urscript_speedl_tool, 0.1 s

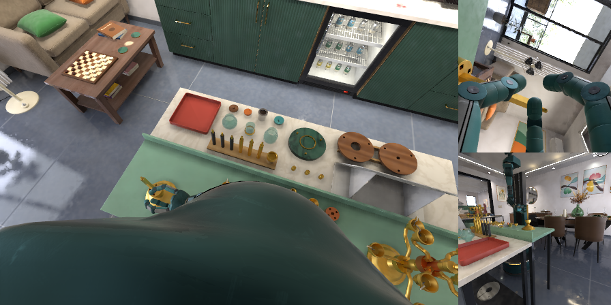R -283 724 184, -97 13 21, -10 -98 17, 23, tips 0 -20 153, 17 10 152, -17 10 153. Base. Camera 1700, 0 89 46, 100 0 0

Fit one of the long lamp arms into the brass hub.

speedl(in_tool([-0.028, -0.042, -0.039, 0.19, -0.30, 0.57]), a=5)
rq_move(215)
set_thumb([0.000, 0.000, 0.000])
set_index([0.000, 0.000, 0.000])
set_middle([0.000, 0.000, 0.000])
set_base([0.000, 0.000, 0.00])
